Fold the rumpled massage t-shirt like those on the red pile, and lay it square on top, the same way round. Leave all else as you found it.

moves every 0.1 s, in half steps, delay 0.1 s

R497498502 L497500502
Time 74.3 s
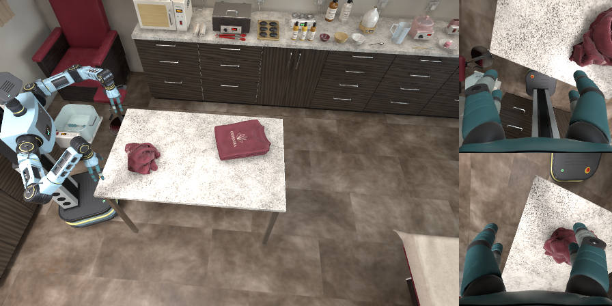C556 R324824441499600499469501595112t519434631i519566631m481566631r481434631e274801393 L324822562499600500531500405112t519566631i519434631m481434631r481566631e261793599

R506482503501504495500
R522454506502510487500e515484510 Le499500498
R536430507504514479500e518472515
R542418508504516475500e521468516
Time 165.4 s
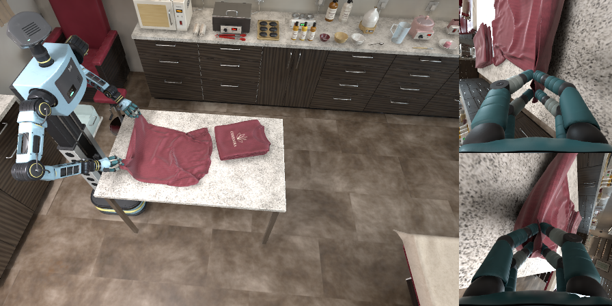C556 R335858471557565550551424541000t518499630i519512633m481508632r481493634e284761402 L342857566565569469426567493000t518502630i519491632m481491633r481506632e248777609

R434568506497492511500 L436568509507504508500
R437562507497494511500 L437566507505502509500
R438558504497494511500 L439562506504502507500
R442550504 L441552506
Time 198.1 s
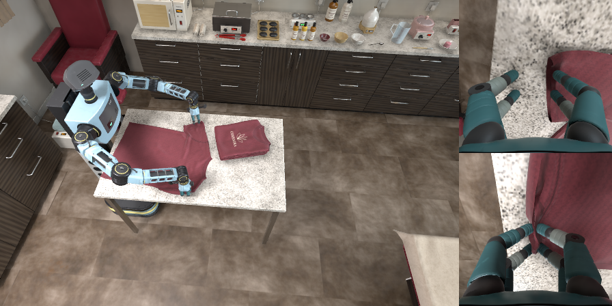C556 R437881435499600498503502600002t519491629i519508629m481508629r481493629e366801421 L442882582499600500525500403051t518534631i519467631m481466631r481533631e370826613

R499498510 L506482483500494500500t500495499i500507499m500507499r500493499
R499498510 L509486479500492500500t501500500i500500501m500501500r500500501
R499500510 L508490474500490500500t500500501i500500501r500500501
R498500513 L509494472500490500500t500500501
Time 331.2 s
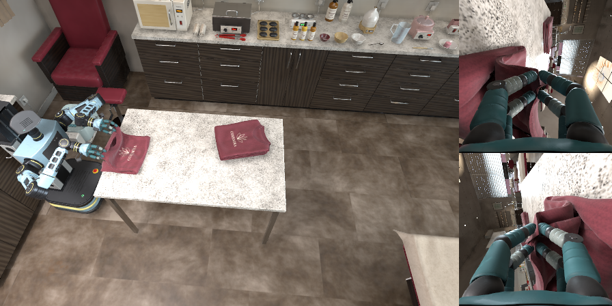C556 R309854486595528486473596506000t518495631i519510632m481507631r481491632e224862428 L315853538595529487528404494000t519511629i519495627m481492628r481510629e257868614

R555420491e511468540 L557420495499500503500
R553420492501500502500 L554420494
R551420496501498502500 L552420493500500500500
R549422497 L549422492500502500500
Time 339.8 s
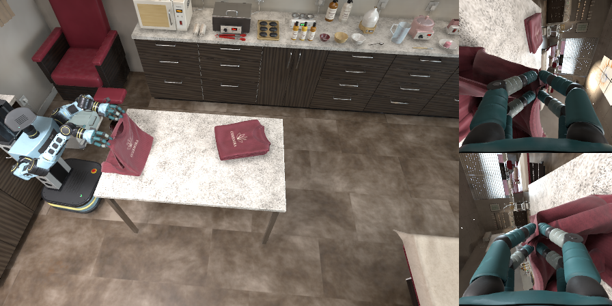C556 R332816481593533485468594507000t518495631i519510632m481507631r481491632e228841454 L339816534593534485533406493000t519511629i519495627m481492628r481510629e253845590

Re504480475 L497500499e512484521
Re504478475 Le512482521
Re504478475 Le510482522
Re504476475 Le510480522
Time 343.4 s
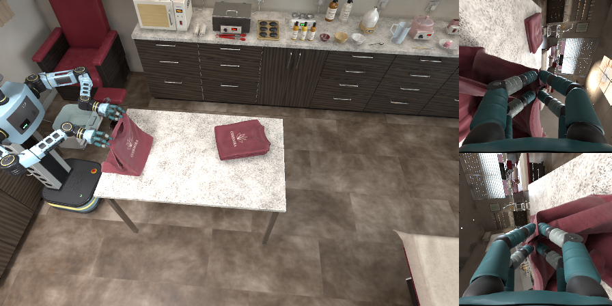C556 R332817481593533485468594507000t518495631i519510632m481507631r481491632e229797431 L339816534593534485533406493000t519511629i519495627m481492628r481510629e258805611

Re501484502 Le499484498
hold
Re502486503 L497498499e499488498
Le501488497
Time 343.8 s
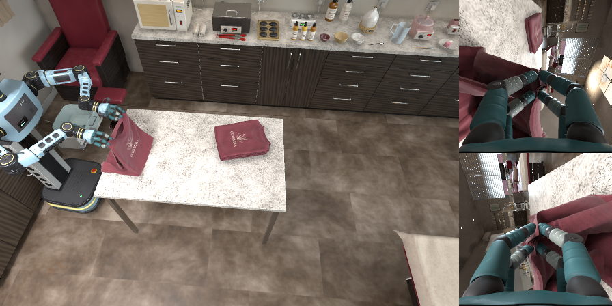C556 R331817481593533485468594507000t518495631i519510632m481507631r481491632e229795431 L339816534593534485533406493000t519511629i519495627m481492628r481510629e258803611

R498496501
Re502494503 Le501492497
hold
R497496499
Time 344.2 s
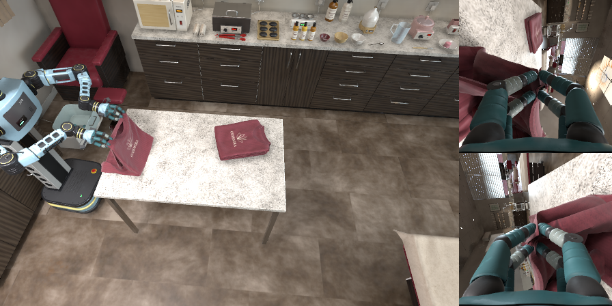C556 R332816481593533485468594507000t518495631i519510632m481507631r481491632e229794431 L339816533593534485533406493000t519511629i519495627m481492628r481510629e258802611

hold
hold
R500496500501500506500 L498496501501500506500
R500496500502500515500 L500496500502500515500
R500494500504500523500 L501494502502500524500
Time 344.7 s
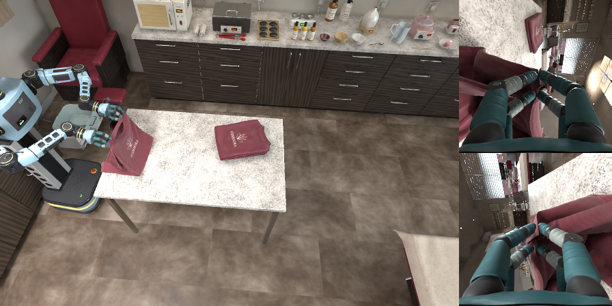C556 R332816481593535485466594507000t518495631i519510632m481507631r481491632e229793432 L339816534592536485535407493000t519511629i519495627m481492628r481510629e258800610

R503494501504500528500 L503494501503500529500
R503492501505500532500 L503494501505500532500
R503494498505500536500 L502494499505500536500
R502492499504500539500 L503494498506500538500
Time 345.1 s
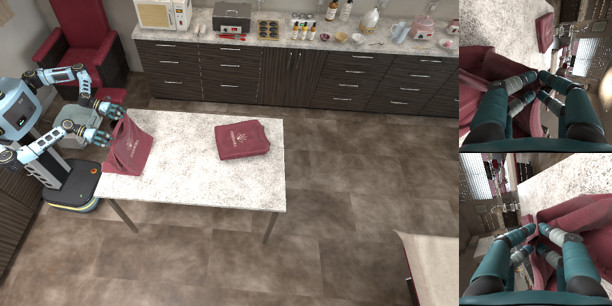C556 R332817481586550486451587510000t518495631i519510632m481507631r481491632e231789434 L340816534585551486550414491000t519511629i519494627m481492628r481509629e259797607

R503492501504500539500 L503494498505500541500
R503492501506500538500 L503492498507500540500m500525485
R504492500506500538500 L503494498504500539500
R503494498505500536500 L503492498505500536500
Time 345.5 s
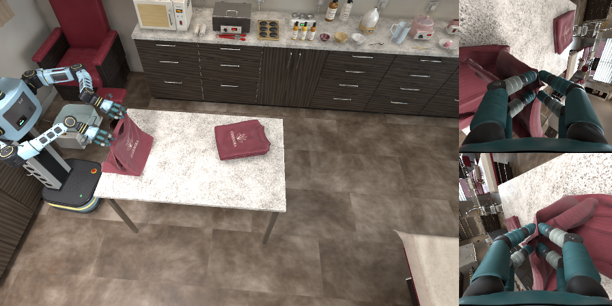C556 R333816481572568488433573512000t518495631i519510632m481507631r481491632e234786440 L341816533571569489568428488000t519511629i519494627m481492628r481509629e261793601

R502494499506498534500 L502494499504500535500
R502494499505500529500 L502494499504500530500
R500494500505500525500 L500496500502500524500
R500496500502500515500 L498498501502500515500
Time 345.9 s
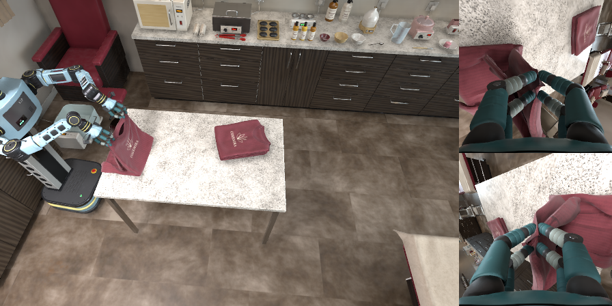C556 R334816481559580490421560514000t518495631i519510632m481508631r481491632e236785446 L341816533558581490580442487000t519511629i519494627m481492628r481509629e262790595

hold
R497498502499500503500
hold
hold
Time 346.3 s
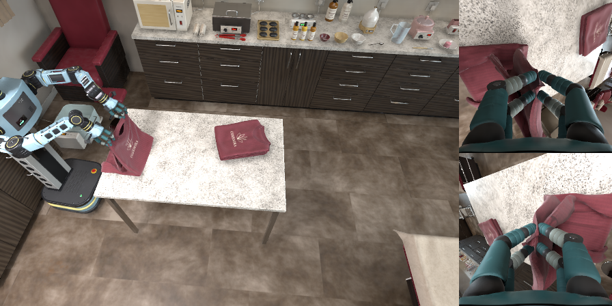C556 R334816481553584491417554514000t518495631i519510632m481508631r481491632e238784450 L341816533552585491584447486000t519511629i519494627m481492628r481509629e262789592

R497498499
hold
hold
R493498500 L496498500 B501500500
R491498501 L493498500 B502500500
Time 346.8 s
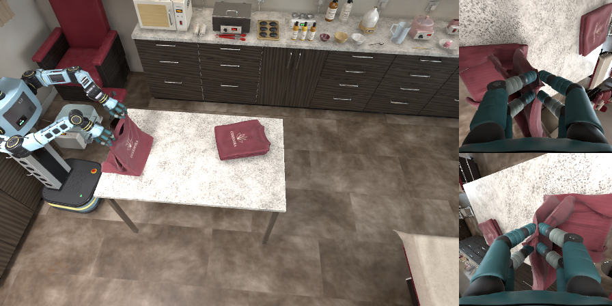C556 R334816481553584491417554514000t518495631i519510632m481508631r481491632e238784450 L341816533552585491584447486000t519511629i519494627m481492628r481509629e262789592

R491500501 L491498501 B503500500
R489500502 L489500502 B504500500
R485498502 L485500502 B505500500
R482498501 L483498503 B506500500
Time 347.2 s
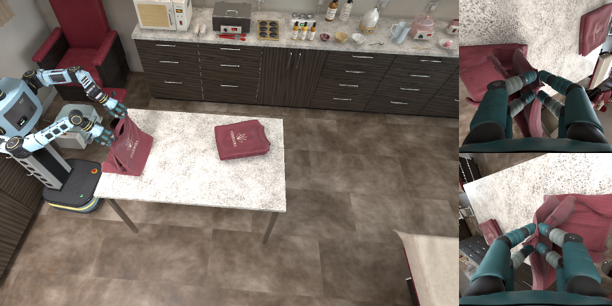C556 R334816481553584491417554514000t518495631i519510632m481508631r481491632e238784449 L342816533552585491584447486000t519511629i519494627m481492628r481509629e263789592

R480498502 L480498502 B507501500
R478498501 L479498503 B508501500
R477498504 L477500504 B508500500
R474498503 L474498503 B509500500
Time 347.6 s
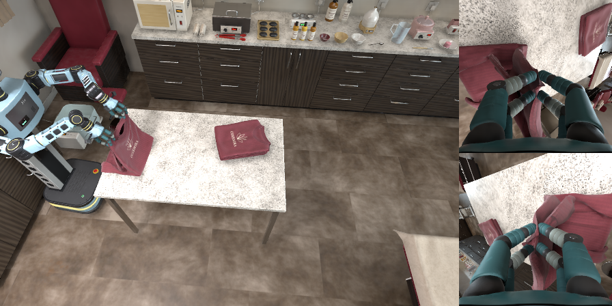C556 R334816481553584491417554514000t518495631i519510632m481508631r481491632e240784446 L342816533552585491584447486000t519511629i519494627m481492628r481509629e266790594

R470498501 L471498503 B510501500
R469500502 L470498504 B511501500
R470500504 L469500506 B512500500
R468500505 L466500506 B513500500
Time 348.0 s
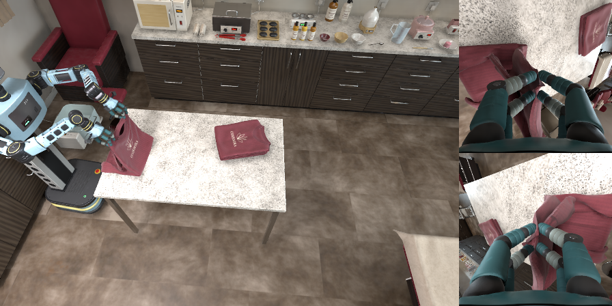C556 R335816481554584491417554514000t518495631i519510632m481508631r481491632e244784441 L342816533553585491584447486000t519511629i519494627m481492628r481509629e271790598

R464498502 L464500502 B514501500
R463498503 L463498503 B514501500
R462498506 L462498506 B514501500
R460498507e490494483 L460498507 B515501500
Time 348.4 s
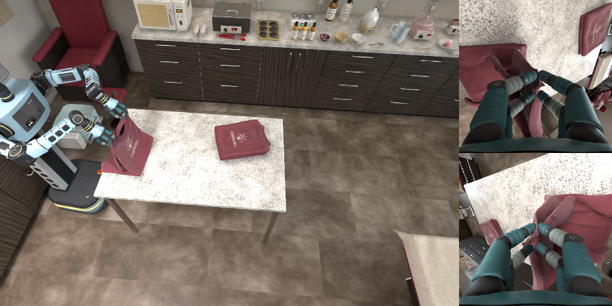C556 R335816481554584491417554514000t518495631i519510632m481508631r481492632e247784437 L342816533553585491584447486000t519511629i519494627m481492628r481509629e275791600

R456498505e489496481 L457498506 B516501500
R456500505e485492479 L459500505 B516500500
R458500503e485496479 L458500503 B516500500
R456498505e486498480 L455498503 B517501500
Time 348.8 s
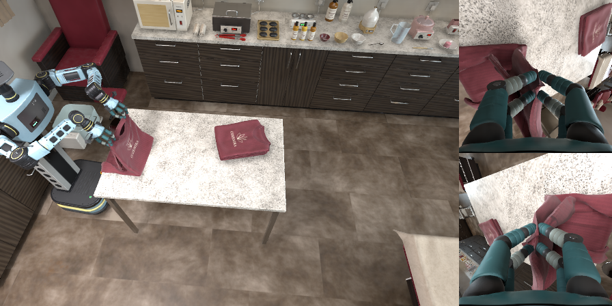C556 R335816481554584491417554514000t518495631i519510632m481508631r481492632e251783433 L343816533552585491584447486000t519511629i519494627m481492628r481509629e281791603

R455498506 L455498506 B517501500
R456500507 L456500507 B517501500
R455500506 L456500507 B517501500
R455498506 L455498506 B518501500
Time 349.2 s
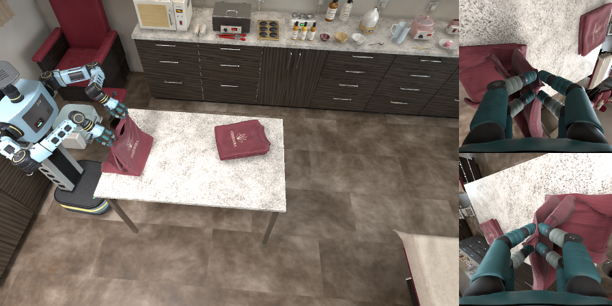C556 R335816481554584491417554514000t518495631i519510632m481508631r481492632e257783427 L343816533553585491584447487000t519511629i519494627m481492628r481509629e289792605

R455498506 L455498506 B518501500
R455500506 L455498506e495496515 B517501500
R455500506 L455498506501500502500e495496512 B517500500
R453498507 L453498507e495496512 B517500500
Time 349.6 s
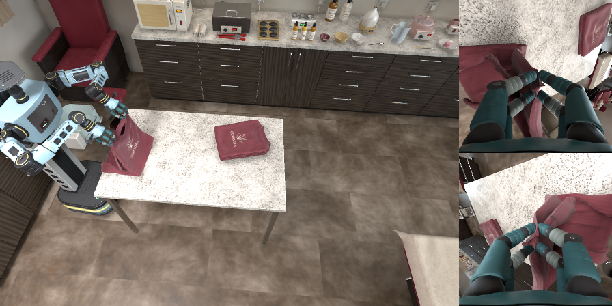C556 R336816481554584491417554514000t518495631i519510632m481508631r481492632e261782424 L343816533552585491584447487000t519511629i519494627m481492628r481509629e293792607

R455498506 L455500506e495500512 B517501500
R456498505 L456500505e496500509 B516501500
R457500506 L457500506e496500509 B516501500
R457498506 L457498506e495498512 B516501500
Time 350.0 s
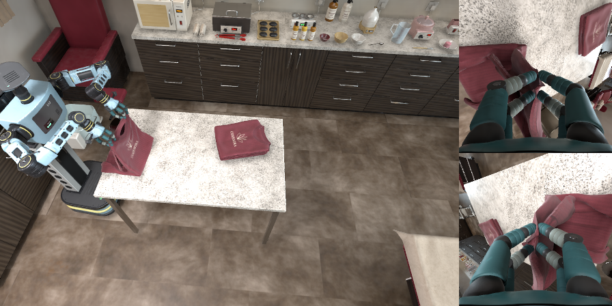C556 R335816481554584491417554514000t518495631i519510632m481508631r481492632e268782420 L343816533552585491584447486000t519511629i519494627m481492628r481509629e301791608

R458498503 L459498505 B515501500
R461500504 L461498504 B515500500
R461500504 L461498504 B514500500
R463500503 L463500503 B514501500
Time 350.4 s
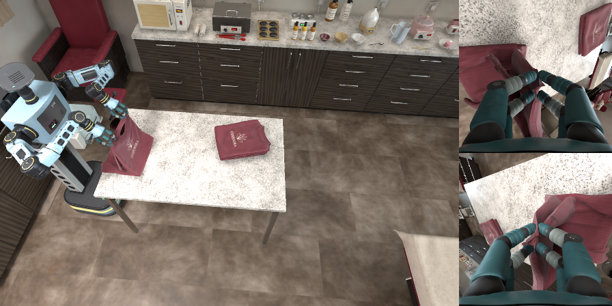C556 R335816481554584491417554514000t518495631i519510632m481508631r481492632e273782417 L343816533552585491584447486000t519511629i519494627m481492628r481509629e307791609

R465498504 L464500505 B513501500
R466498506 L466500506 B512501500
R468498505 L469498506 B511500500
R470498504 L470498504 B511500500
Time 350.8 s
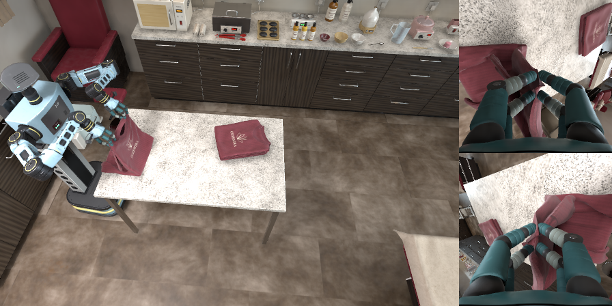C556 R335816481553584491417554514000t518495631i519510632m481508631r481492632e277782416 L343816533552585491584447486000t519511629i519494627m481492628r481509629e312791609

R471498503 L471498503 B510500500
R476500502 L475500501 B509501500
R477500504 L477500504 B508501500
R479498503 L479498503 B507500500
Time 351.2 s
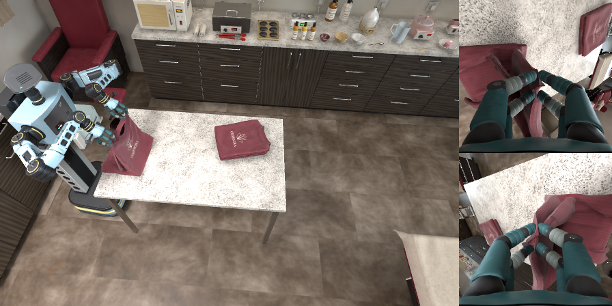C556 R335816481553584491417554514000t518495631i519510632m481508631r481492632e280782414 L343816533552585491584447486000t519510629i519494627m481492628r481509629e316791609

R481498504 L481498504 B506500500
R482498501 L484498500 B506500500
R485500502 L487500501 B505500500
R489500502 L489500502 B503500500
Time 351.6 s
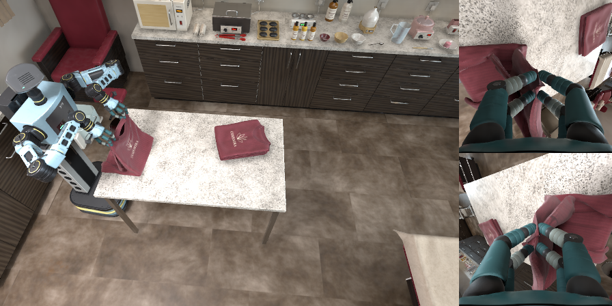C556 R335816481553584491417554514000t518495631i519510631m481508631r481492632e282781414 L343816533552585491584447486000t519510629i519494627m481492628r481509629e318790609

B502501500
R492498502 L492498502
L494498501
hold
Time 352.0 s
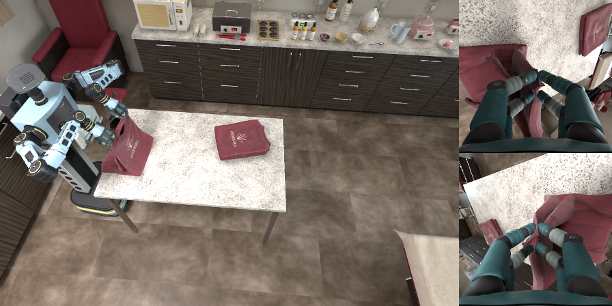C556 R335816481553584491417554514000t518495631i519510631m481508631r481492632e282781414 L343816533552585491584447486000t519510629i519494627m481492628r481509629e318790609

hold
hold
R497498499
hold
hold
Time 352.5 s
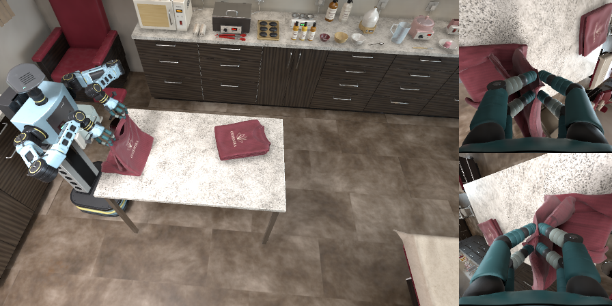C556 R335816481553584491417554514000t518495631i519510631m481508631r481492632e282781414 L342816533552585491584447486000t519510629i519494627m481492628r481509629e318790609

B501500500
R498500501 B507500500
B516500500
B526500500
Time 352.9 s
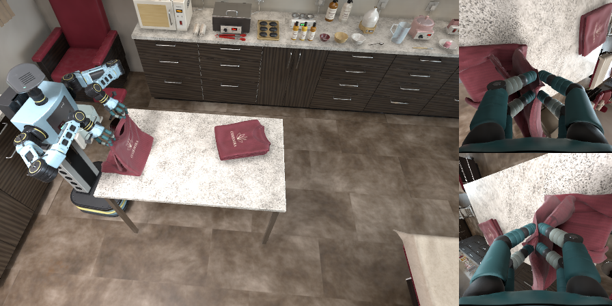C556 R335816481553584491417554514000t518495631i519510631m481508631r481492632e283781413 L343816533552585491584447486000t519510629i519494627m481492628r481509629e320790609

B535501500
B543501501
B549501501
B552501501
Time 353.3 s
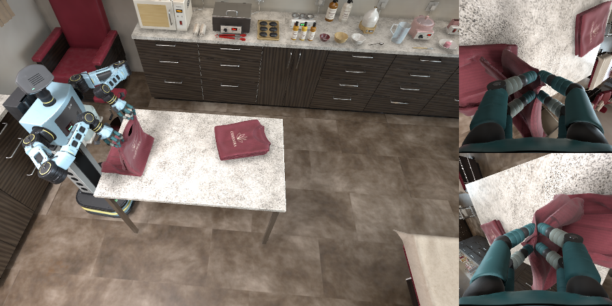C556 R353816478553584491417554514000t518495631i519510631m481508631r481492632e303782411 L360816530552585491584447486000t519510629i519494627m481492628r481509629e339790606

B553501500
B552500500
B550500500
B545501501
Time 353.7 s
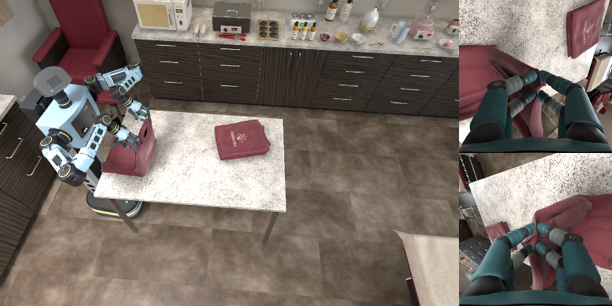C556 R375816475553584491417554514000t518495631i519510631m481508631r481492632e325782407 L383816527552585491584447486000t519510629i519494627m481492628r481509629e361790602

B538501501
B530500500
B521500500
B511500500
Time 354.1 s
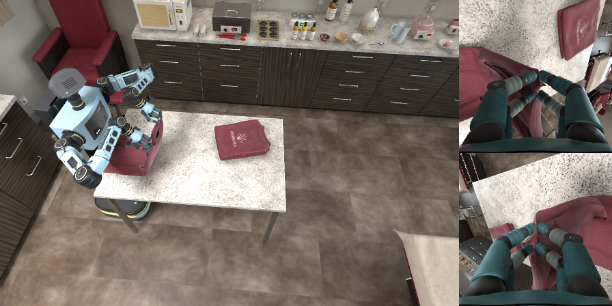C556 R391816472553584491417554514000t518495631i519510631m481508631r481492632e339781405 L398816525552585491584448487000t519510629i519494627m481492628r481509629e374790600

hold
hold
hold
hold
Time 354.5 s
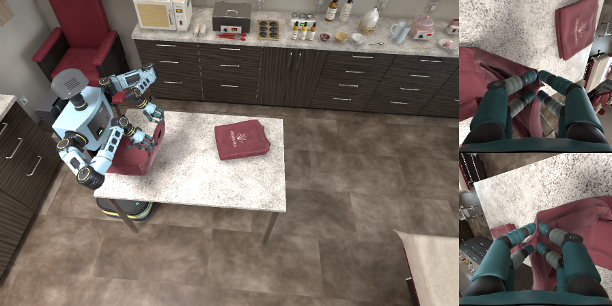C556 R391816472553584491417554514000t518495631i519510631m481508631r481492632e340781405 L399816524552585491584447487000t519510629i519494627m481492628r481509629e375790600

hold
hold
hold
hold
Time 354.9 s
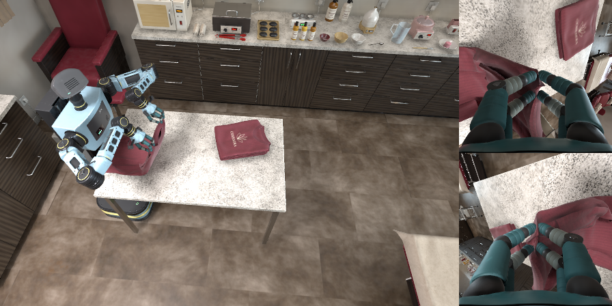C556 R392816472553584491417554514000t518495631i519510631m481508631r481492632e340782405 L399816524552585492584448486000t519510629i519494627m481492628r481509629e375790600

hold
hold
hold
R508512498499500503500 L508510498499500503500
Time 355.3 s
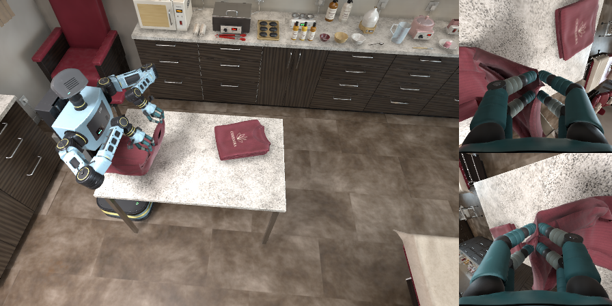C556 R392816472553584491417554514000t518495631i519510631m481508631r481492632e340782405 L399816524552585492584447487000t519510629i519494627m481492628r481509629e375790600

R517524497501500506500 L517522497501500506500
R526538497502500511500 L528536496502500511500
R532546495503500512500 L534546494502500511500
R535552493503500512500 L538552494503500512500
